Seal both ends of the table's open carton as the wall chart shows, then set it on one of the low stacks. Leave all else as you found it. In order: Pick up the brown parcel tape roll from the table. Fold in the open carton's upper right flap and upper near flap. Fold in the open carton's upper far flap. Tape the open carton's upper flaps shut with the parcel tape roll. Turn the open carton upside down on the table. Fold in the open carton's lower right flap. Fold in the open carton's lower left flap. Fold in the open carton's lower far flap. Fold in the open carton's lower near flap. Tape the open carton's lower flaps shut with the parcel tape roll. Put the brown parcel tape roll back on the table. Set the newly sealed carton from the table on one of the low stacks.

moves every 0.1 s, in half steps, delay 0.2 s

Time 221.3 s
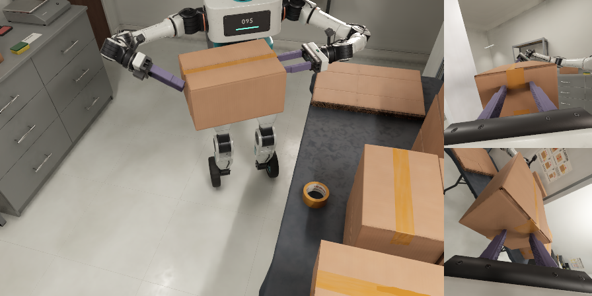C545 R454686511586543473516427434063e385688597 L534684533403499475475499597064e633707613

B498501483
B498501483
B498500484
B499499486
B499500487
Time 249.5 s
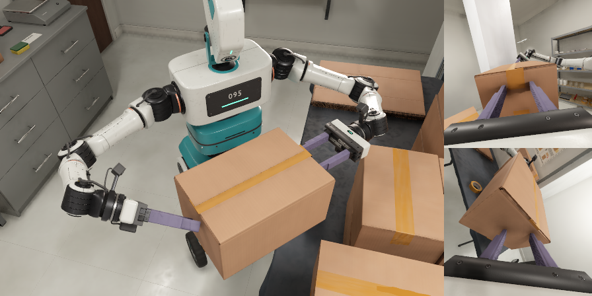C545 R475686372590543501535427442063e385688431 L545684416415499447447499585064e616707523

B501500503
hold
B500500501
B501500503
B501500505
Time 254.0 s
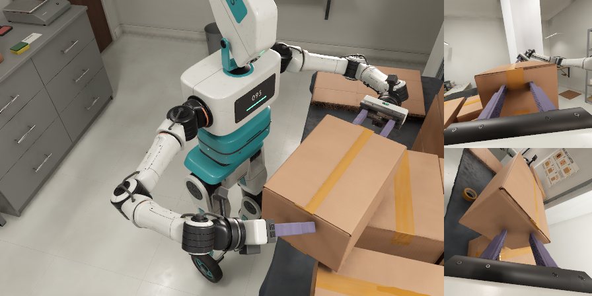C545 R538686369584543533553427458063e434688392 L589684435440499420420499560064e617707560

B504500515
B504501514
B503501513
B503500511
B502499509
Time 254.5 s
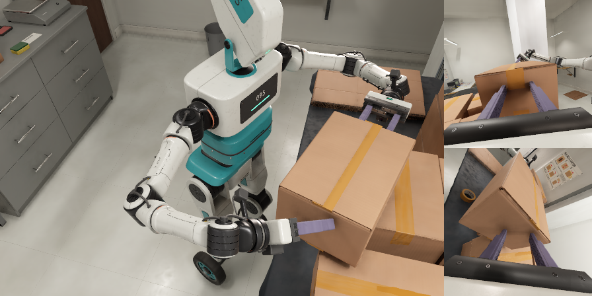C545 R549686370582543538556427461063e443688388 L595684439444499417417499556064e616707566

B502500508
B501500506
B501500504
hold
B500500501
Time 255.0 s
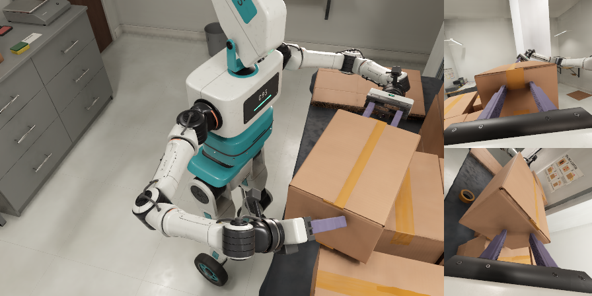C545 R554686371581543540557427463063e447688386 L598684442447499415415499553064e615707569

B501500502
B501500504
B501500506
B502500508
B503500510
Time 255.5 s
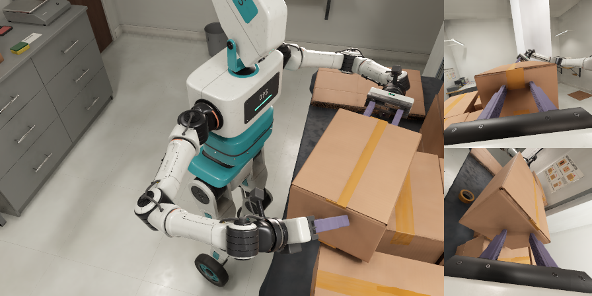C545 R556686372581543541557427464063e449688385 L599684443448499415415499552064e615707570

B503500511
B503500512
B503500514
B504500515
B504500516
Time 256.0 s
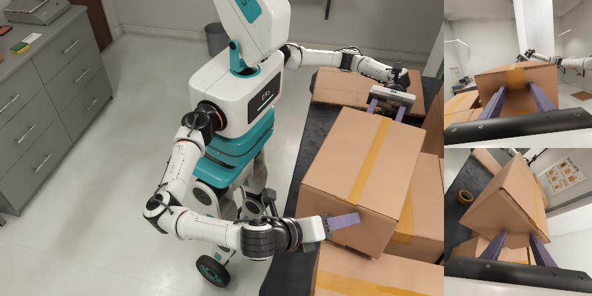C545 R563686374579543544559427466063e456688382 L603684446451499413413499549064e613707574

B504500516
B504500517
B504500517
B504500517
B504500516
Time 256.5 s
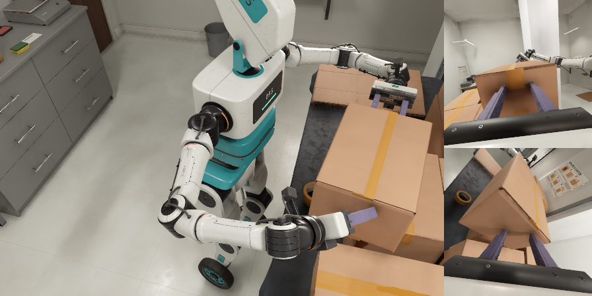C545 R574686377576543549561427470063e467688379 L609684452457499410410499543064e611707581

B504500516
B504500515
B504500514
B503500513
B503500512
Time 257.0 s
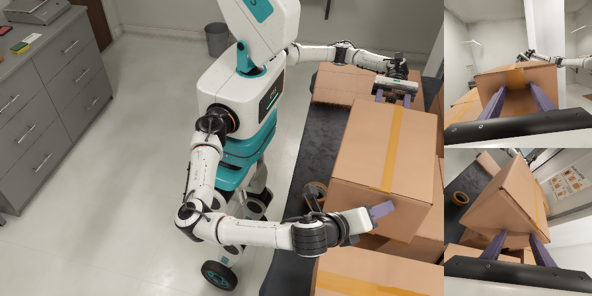C545 R584686381573543554563427474063e477688376 L615684458463499407407499537064e609707586

B502501510
B502501508
B502500507
B501499505
hold
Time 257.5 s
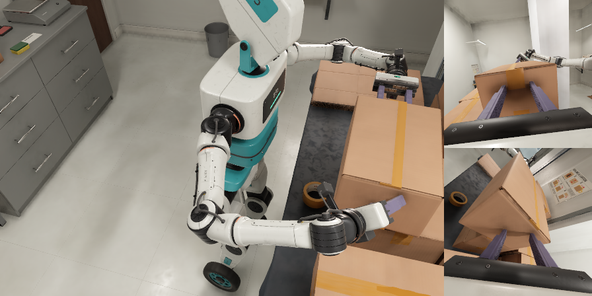C545 R590686384571543556564427476063e483688375 L618684462466499406406499534064e608707590

B501500503
B503501511
B505500522
B506500524
B504500514
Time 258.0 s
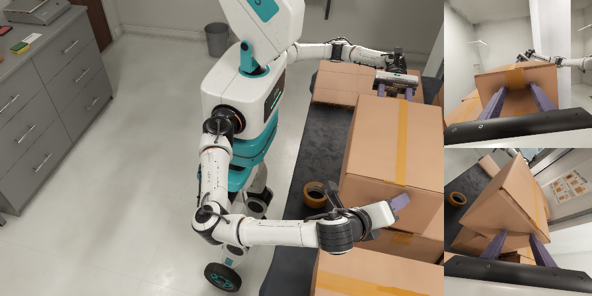C545 R595686386569543559564427478063e489688374 L620684465469499405405499531064e606707593

hold
hold
hold
hold
hold
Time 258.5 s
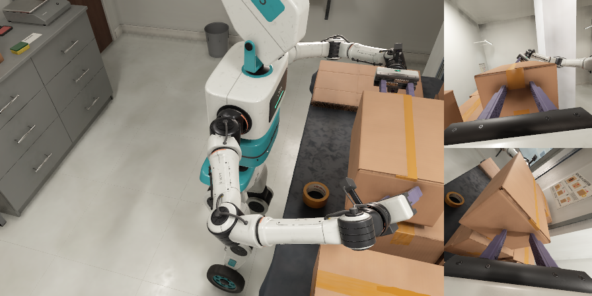C545 R600686389567543561565427480063e494688373 L623684469472499404404499528064e604707595

hold
R508498494500500500500 L508498494500500500500
R518496487 L521498488
R529502482 L531500478
R532504479 L534506475500500500500
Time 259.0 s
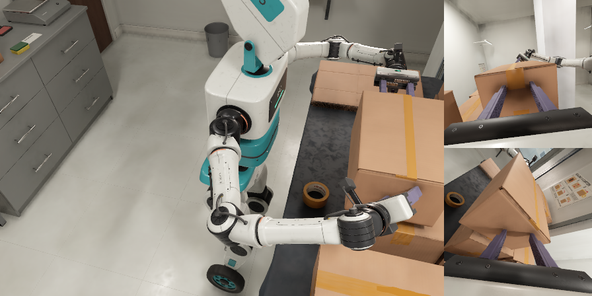C545 R602686388567543560565426480064e496688373 L625683469472499404404499528064e605707593

R535506477502502499500 L537506476
R532508479 L536508479
R521512485 L524512485
R511516492 L511516492
R505516496 L505518496
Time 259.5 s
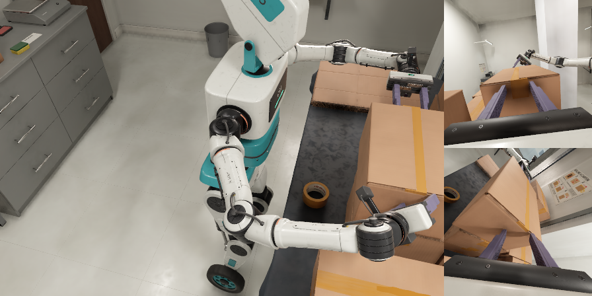C545 R610687383567542561565427480064e505688374 L634685463471499404404499529064e609708584

R500516497 L502518499
R499518498 L500518500
R500518500 L500518500
R500514500 L500514500
R500510497 L501510502
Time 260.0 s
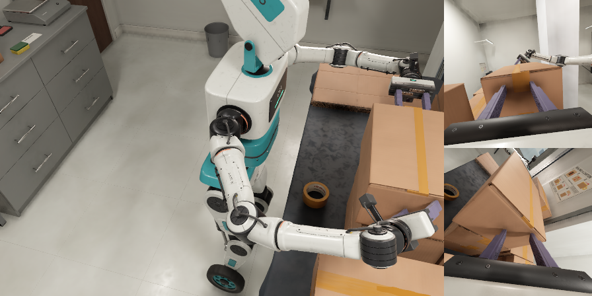C545 R611692382567542561565426479064e505690374 L634690462472499404404499528064e608710584

hold
R500502500 L500502500
hold
hold
R494498482 L506500518
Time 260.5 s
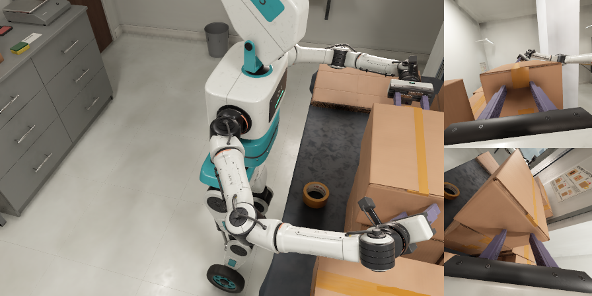C545 R611694382567542561565426480064e504690374 L635692462472499404404499528064e608711584

R489494464500500500540 L509498536500502500540
R480490465498500501540 L501498542500502500540
R471488477498500501540 L484498539500500500540
R455486493500500500540 L457494536500500500540
R442484505500500500532 L435490533500500500540
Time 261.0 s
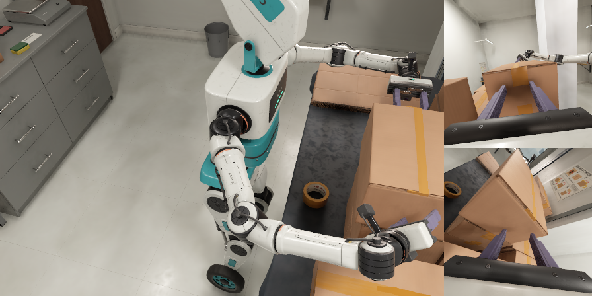C545 R608693375567543560565427480085e504689374 L635691469471499404404499529074e605711591

R438482510 L425490530500500500524e472490560
R438482513 L424492528
R439484515 L425494530
R438482513 L425494530
R438482513 L425492530
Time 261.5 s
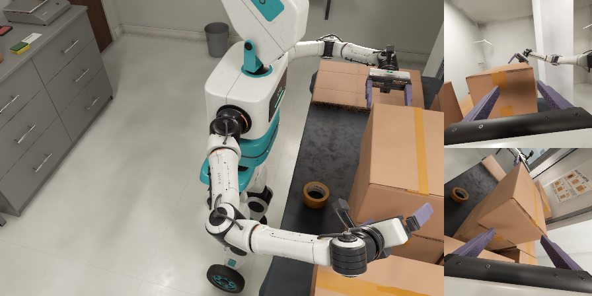C545 R592688377568543560565427480128e488689373 L616689478472499404404499528110e597709607

R438484513 L427492528
R438484510 L427492528
R443484509 L433492526
R464490509 L457496516
hold
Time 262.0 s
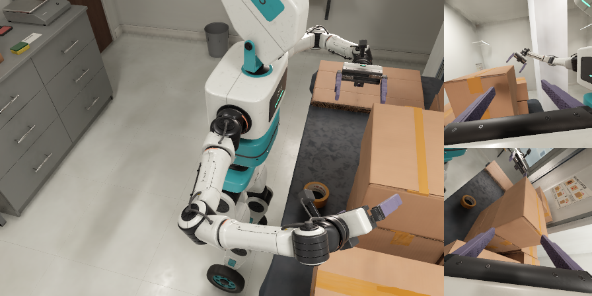C545 R575683380568543560565426480128e472687376 L596687486472499404404499528128e587704620

hold
hold
hold
hold
hold
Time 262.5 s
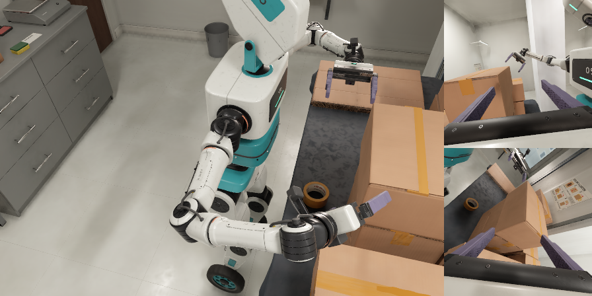C545 R572683381567543560565427480128e471687376 L592687487472499404404499528128e586704621

hold
hold
hold
hold
hold
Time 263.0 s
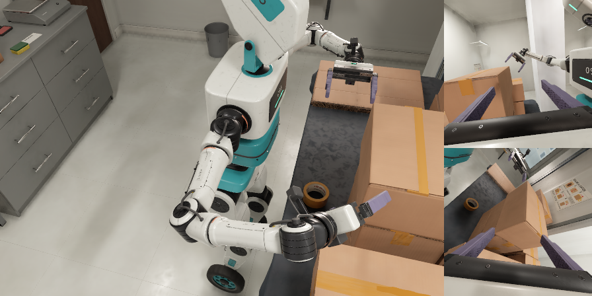C545 R572683381567543560565427480128e471687376 L592687487472499404404499528128e586704621

hold
hold
hold
hold
hold
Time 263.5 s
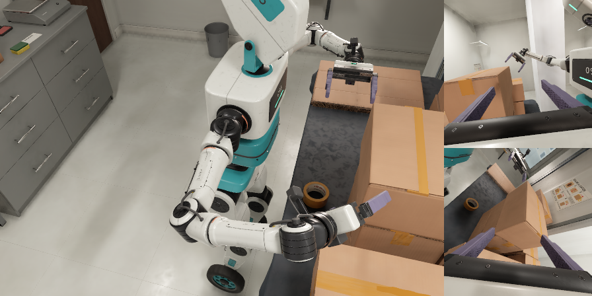C545 R572683381567543560565427480128e471687376 L592687487472499404404499528128e586704621

done
